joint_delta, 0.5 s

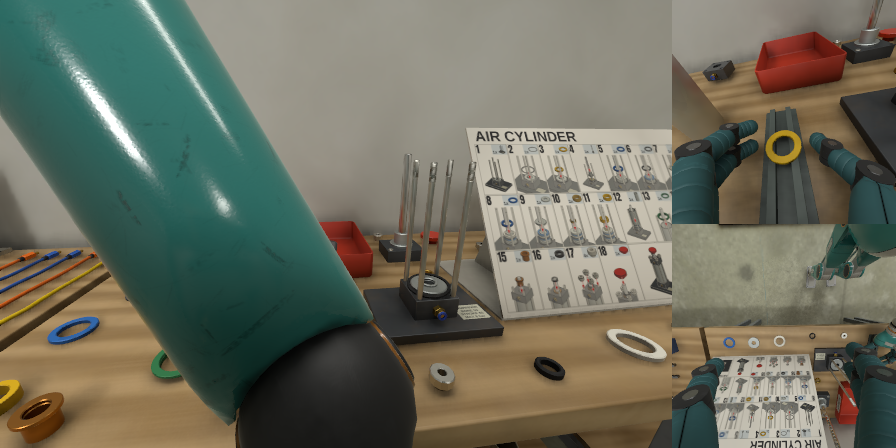R joints 17 143 -3 105 -37 85 102, 309 -392 356, 0 0 -100, 0 100 0, 126, tips 0 -75 146, 12 74 147, -12 74 147. L joints 111 7 -128 104 -147 80 47, 491 -24 26, 89 0 -46, -12 -97 -22, 55, tips 0 36 146, 12 -36 147, -12 -35 146. Torso joints 486. Base. Head -9 17. Camera 200 -14 239, 94 -14 -30, -15 -99 0

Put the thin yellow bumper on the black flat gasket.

L493496497494496499501486t500490500i500503500m500506500 B500500500 E500500
